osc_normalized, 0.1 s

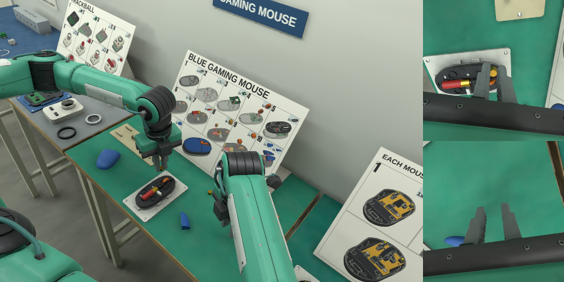R 453 -422 845, 0 0 -100, -45 -89 0, 23. L 498 -169 860, 1 0 -100, 91 -41 1, 11. Camera 76 -563 1478, 65 37 -67, 55 -83 7

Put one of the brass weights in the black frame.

[0.000, 0.000, 0.000, 0.000, 0.000, 0.000, 0.58, -0.073, 0.000, 0.001, 0.001, -0.003, 0.111, 0.85]
